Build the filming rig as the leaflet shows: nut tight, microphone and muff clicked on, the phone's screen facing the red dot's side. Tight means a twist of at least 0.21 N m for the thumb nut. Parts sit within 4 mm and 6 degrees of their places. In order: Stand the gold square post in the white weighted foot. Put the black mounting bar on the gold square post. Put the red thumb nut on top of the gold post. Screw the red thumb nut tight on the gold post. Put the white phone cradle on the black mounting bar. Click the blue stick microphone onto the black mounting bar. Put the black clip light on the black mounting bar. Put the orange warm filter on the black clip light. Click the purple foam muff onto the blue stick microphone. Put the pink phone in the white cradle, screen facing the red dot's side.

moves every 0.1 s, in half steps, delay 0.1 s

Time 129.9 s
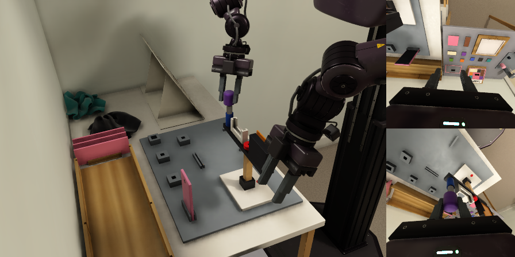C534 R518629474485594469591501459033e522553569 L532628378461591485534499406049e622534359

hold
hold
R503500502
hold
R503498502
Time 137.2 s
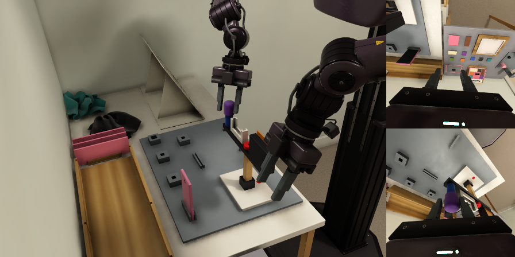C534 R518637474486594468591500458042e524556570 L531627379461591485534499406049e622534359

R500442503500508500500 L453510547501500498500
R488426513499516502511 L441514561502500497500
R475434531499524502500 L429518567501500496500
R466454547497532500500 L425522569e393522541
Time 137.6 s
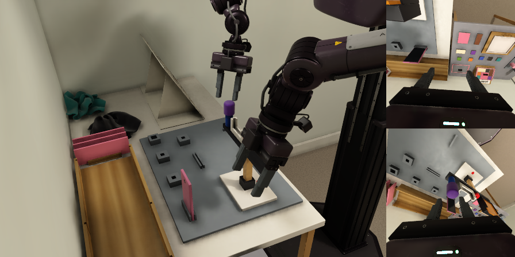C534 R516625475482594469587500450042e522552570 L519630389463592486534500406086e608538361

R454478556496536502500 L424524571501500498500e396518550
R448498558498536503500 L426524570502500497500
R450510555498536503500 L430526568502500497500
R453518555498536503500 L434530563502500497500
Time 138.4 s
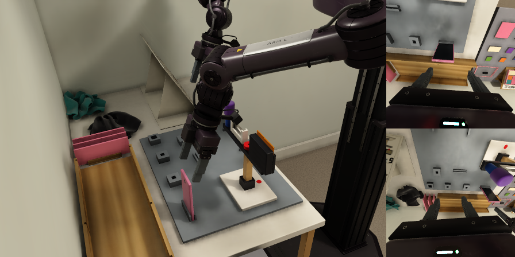C534 R494627500465592481548500412053e530546586 L487645418468594488535500406087e571549387

R470528538499520502500 L481532519500500500500
R483520523499512502500 L496520505
R497508508 L503506500
hold
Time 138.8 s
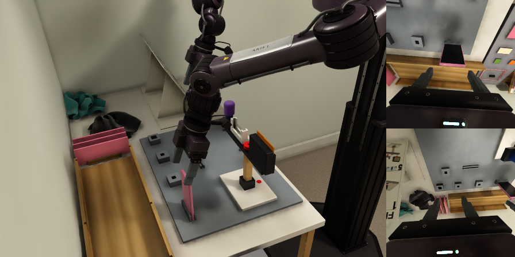C534 R488633508462591485535500406053e533547589 L483652422468594488535500406087e565554397

hold
hold
hold
hold
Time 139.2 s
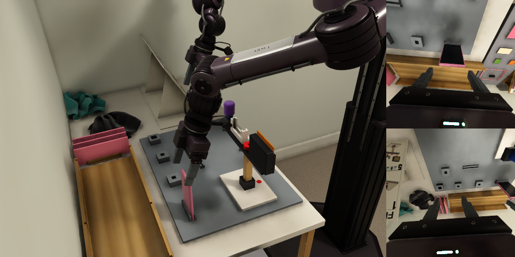C534 R488633507462591485536500407053e533547589 L483651422468594488535500406087e566554397

R504498498 L505498496
L508498493
R504498495 L505498494
hold
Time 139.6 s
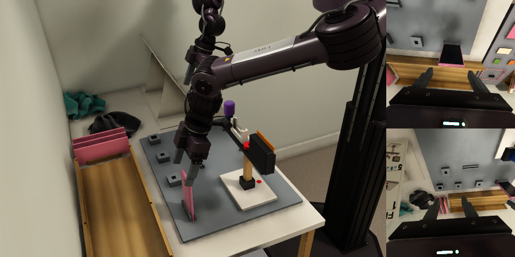C534 R488633507462591485536500407053e533547589 L484651421468594488535500406087e566554396

R503498500
hold
Le501508506
L504498501e512528504
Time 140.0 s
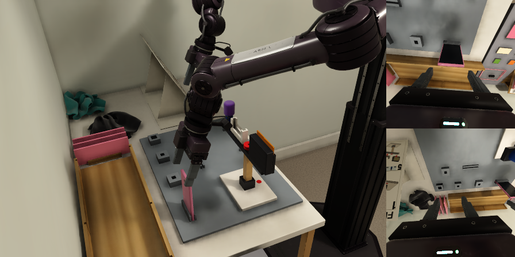C534 R488633507462591485536500407053e533547589 L483651421468594488535500406087e566554396

Le519544504
L504500498e522546507
Le522546511
Le524546515
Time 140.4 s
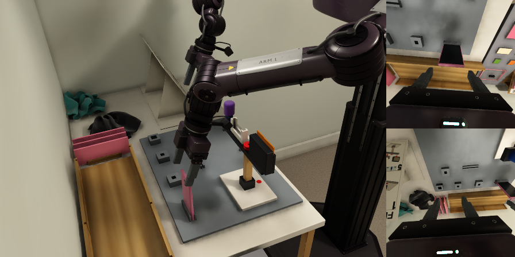C534 R488633507462591485536500407053e533547589 L483651421468594488535500406087e570562396

Le524544518
Le523542519
Le522542521
L503498500e522540524
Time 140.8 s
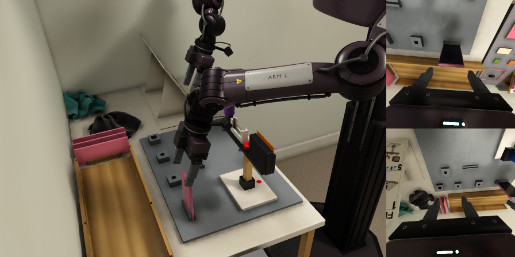C534 R488633507462591485536500407053e533547589 L484652421468594488535500406087e576572399

Le522538528
Le522534531
Le522532531
Le521530533
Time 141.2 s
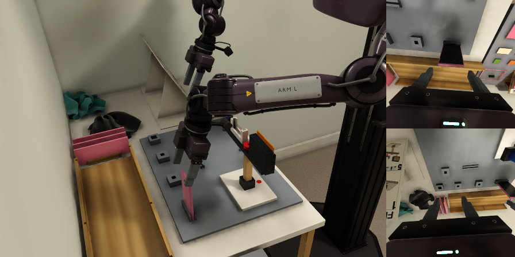C534 R488633507462591485536500407053e533547589 L483651421468594488535500406087e582581404

Le518528533
Le515524533
Le515522533
Le510514527
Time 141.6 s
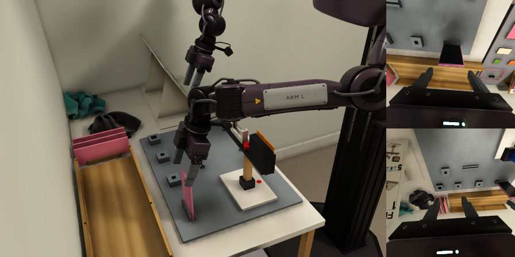C534 R488633507462591485536500407053e533547589 L484652421469594488535500406087e587588412

hold
hold
hold
L502516497
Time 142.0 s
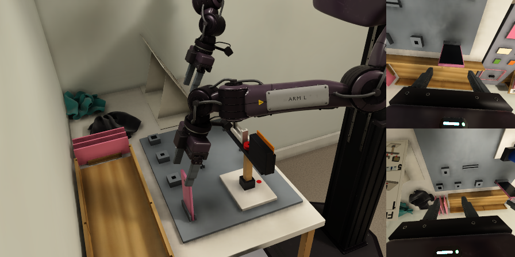C534 R488633507462591485536500407053e533547588 L484652421468594488535500406087e589590415

L504536498
L506552499
L506558499
L504548498
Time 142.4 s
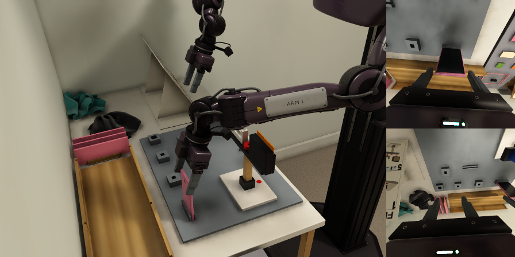C534 R488633507462591485536500407053e533547588 L484661421468594488535500406087e589589415

L502534497
L504518498
hold
hold
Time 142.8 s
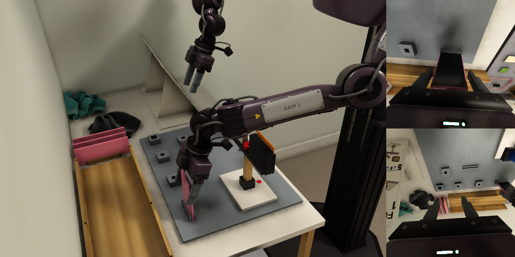C534 R488633507462591485536500407053e533547588 L484668421468594488535500406087e587589416

L504498498500500500460
L504498498500500500460
L503498500502500501460
L503498500502500501460
L504498498500500500460
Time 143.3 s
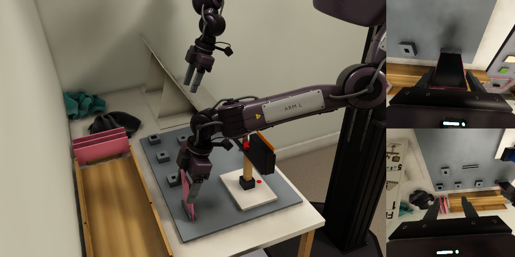C534 R488633507462591485536500407053e533547588 L484668421468594488535500406070e587589416

L504498498500500500490
L503494500500500500490
L503482500500500500490
L502464501
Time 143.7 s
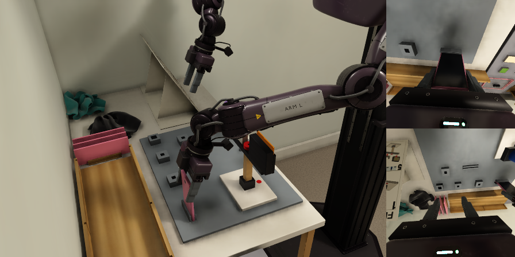C534 R488633507462591485536500407053e533547588 L484667421468594488535500406070e587589416

L505444504
L507426510
L522420521
L535420533
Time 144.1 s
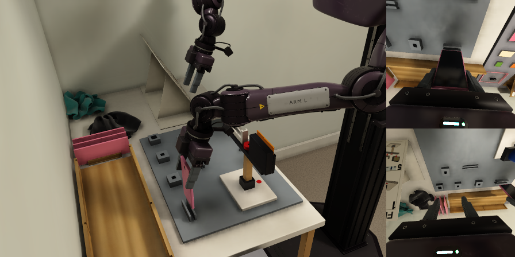C534 R488633507462591485536500407053e533547589 L485654422468594488535500406070e590590415

L545422543501502498500
L551424549
L554426552
L554428555
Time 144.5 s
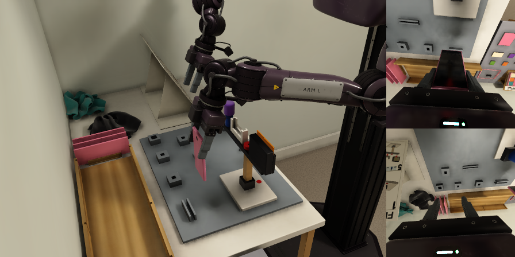C534 R488633507462591485536500407053e533547589 L493639431468594489534500406070e598595420

L556434556498500499500
L559442555
L559444555501500498500
L557444554
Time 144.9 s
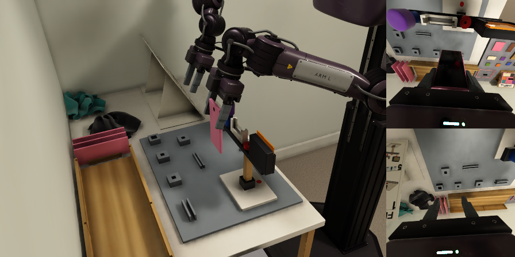C534 R488633507462591485536500407053e533547588 L507623444469594488534499406070e605598426

L555448553e513506537
L553456549
L547472541
L536486532
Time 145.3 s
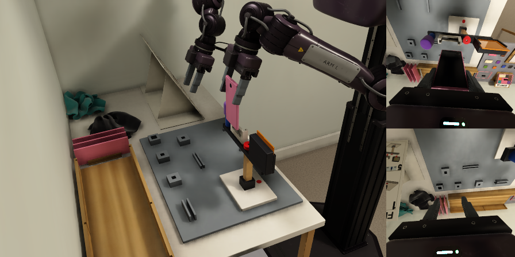C534 R488633507462591485536500407053e533547588 L519613455469594488535500406070e610600433

L521500518
L510510507
L506510502
L504506501
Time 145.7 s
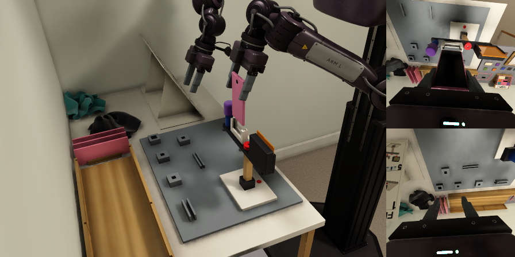C534 R488633507462591485536500407053e533547588 L522613459469594488534500406070e612601433

L504502501500502500500
L504500501
L504500501500500500500
L503500500
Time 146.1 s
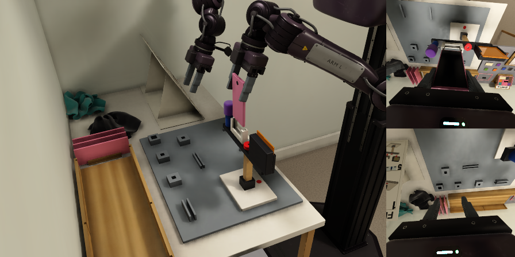C534 R488633507462591485536500407053e533547588 L523614459469594489534500406070e613601433

hold
hold
hold
hold
L507498498500498503500
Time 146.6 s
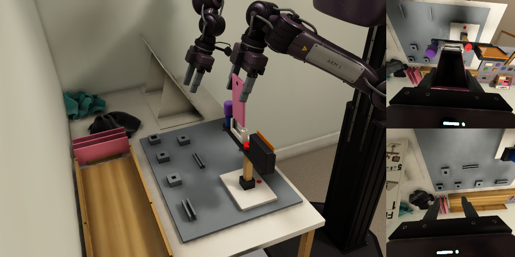C534 R488633507462591485536500407053e533547588 L522615459470595488534499406070e613601433

L508498496499496504500
L507502498
L504504498
L504506498
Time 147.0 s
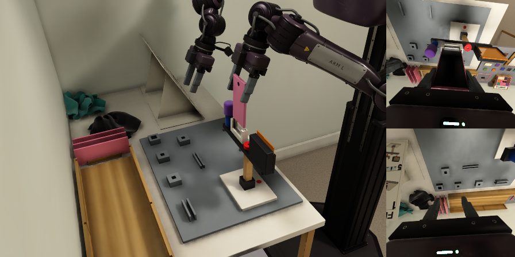C534 R488633507462591485536500407053e533547588 L523615459468594488536500407070e613601430

L503504500
L503504500
L503504500
L503508500
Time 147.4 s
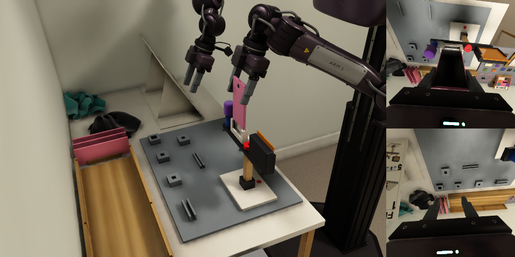C534 R488633507462591485536500407053e533547588 L523617459468594487535500407070e614601430

L503508500
L502508497
L502508497
L503508500
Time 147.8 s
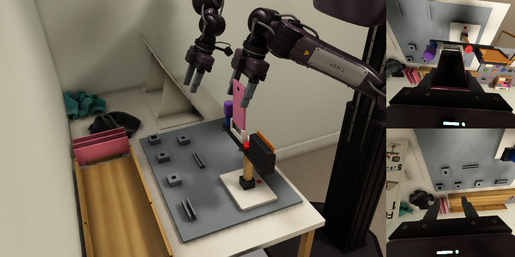C534 R488633507462591485536500407053e533547588 L523619458468594487536500407070e614601428

L503510500
L503510500
L503510500
L503510500
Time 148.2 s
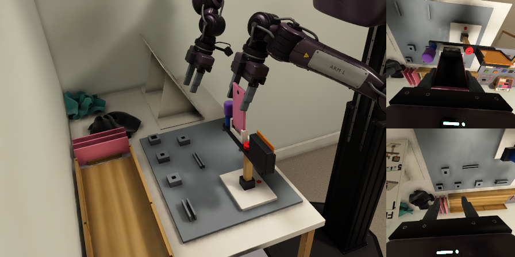C534 R488633507462591485536500407053e533547588 L523622459468594487536500407070e614601427

L501508498
L501508498
L503508500
L504510498
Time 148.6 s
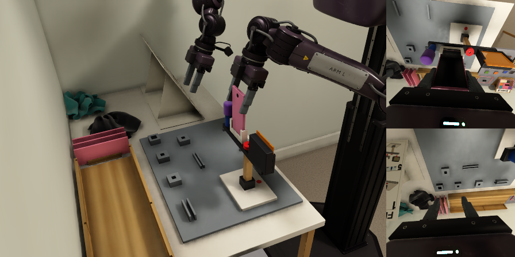C534 R488633507462591485536500407053e533547588 L523624459468594487536500407070e614600425

L504510498
L504508498
L504506498
hold
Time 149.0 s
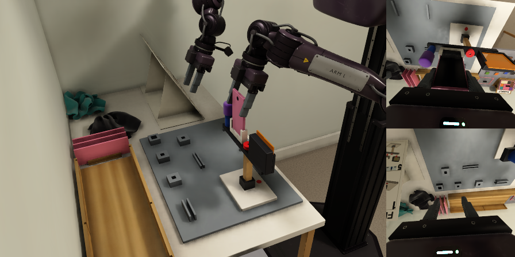C534 R488633507462591485536500407053e533547588 L523626459468594488536500407070e615600424

hold
hold
L501498498
hold
hold
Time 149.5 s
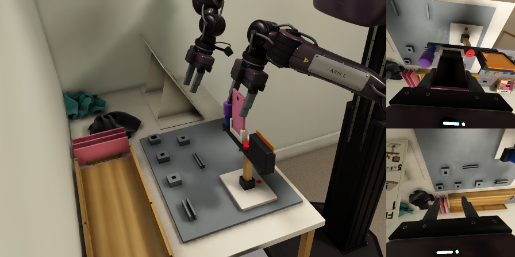C534 R488633507462591485536500407053e533547588 L523626459468594488536500407070e615600424

hold
L506500499500500500514
L504500498500500500508
hold
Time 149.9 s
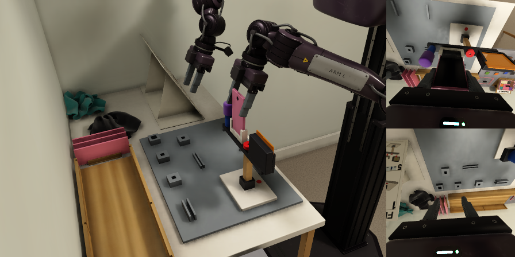C534 R488633507462591485536500407053e533547588 L523626459468594487536500407070e615600424

hold
L503498500
L503486500
L506470499
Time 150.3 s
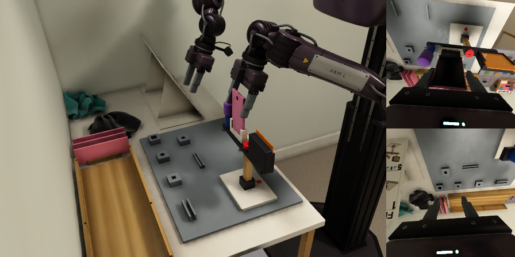C534 R488633507462591485536500407053e533547588 L523626458468594487536499407078e615600424

L506450499
L503428500
L503420490
L502424477500500500512
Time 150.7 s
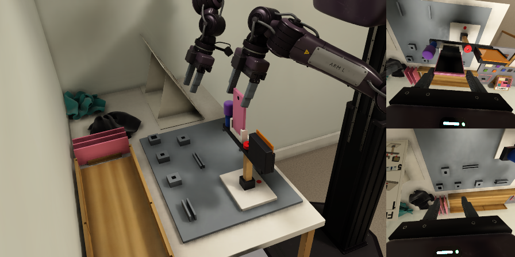C534 R488633507462591485536500407053e533547588 L523616459468594488535500407078e613601430

L500442453
L497462426
L499484413
L503498408e511502508
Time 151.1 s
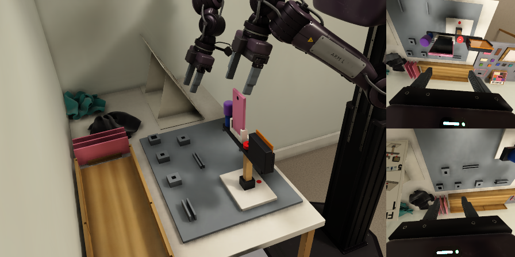C534 R488633507462591485536500407053e533547588 L522603449468594488535500406090e612600437

L504506424e510500507
L503508448e506500502
L503506472e501502496
Le499502494
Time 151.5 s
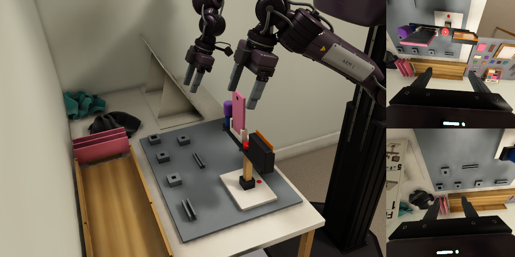C534 R488633507461591485536500407053e533547588 L522604432468594488535500406090e614600439

hold
hold
hold
hold
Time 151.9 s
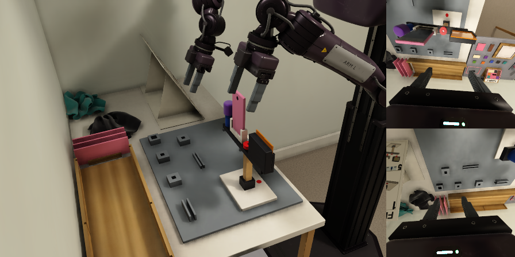C534 R488633507462591485536500407053e533547588 L522604431468594488535500406090e614601438

hold
hold
hold
hold
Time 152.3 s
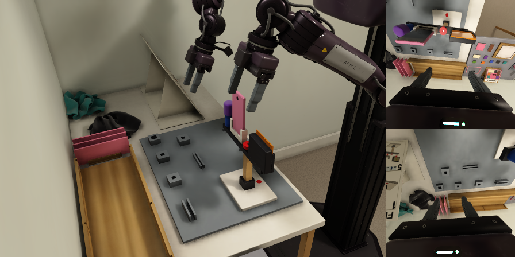C534 R488633507462591485536500407053e533547588 L522604431468594488535500406090e614601438

hold
hold
hold
hold
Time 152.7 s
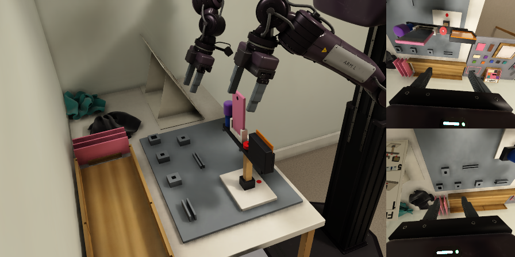C534 R488633507462591485536500407053e533547588 L522604431468594488535500406090e614601438

done
